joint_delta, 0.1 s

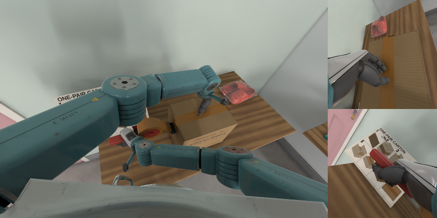R joints 37 -6 -94 68 -19 -41 75, 353 204 923, 24 24 -94, 71 62 34, 0, tips 60 71 93, 21 36 77, 5 40 66. L joints 73 -21 -95 36 68 -61 34, 469 -144 1032, -28 15 -95, -83 46 32, 21, tips 15 -29 125, 21 -65 125, 4 -66 125. Torso joints 506. Base. Head 4 54. Camera 91 7 1554, 59 4 -81, 7 -100 0

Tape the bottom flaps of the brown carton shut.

R495506504480488524510501t492512494i500498497m500502493 L488485499463506501479509t500500500i500484502m500498502 B500500500 E499500
